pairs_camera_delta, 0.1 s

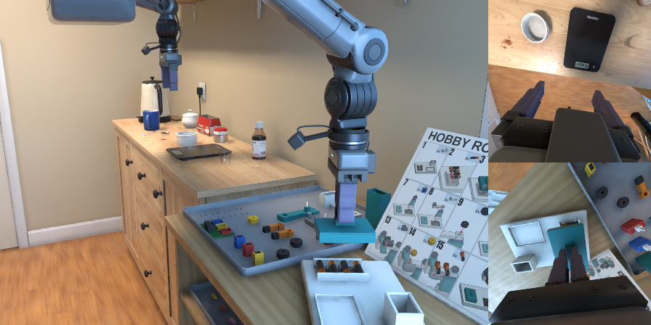R 179 91 797, 1 97 25, 1 -25 97, 11. L -279 -287 1672, 0 97 26, 42 24 -88, 94. Base. Camera 441, 0 -97 -26

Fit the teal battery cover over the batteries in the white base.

R: position x=+0 y=+4 z=+2 grip=-10 | L: position x=+0 y=+0 z=+0 | base forward=+0 left=+0 turn_left=+0.0
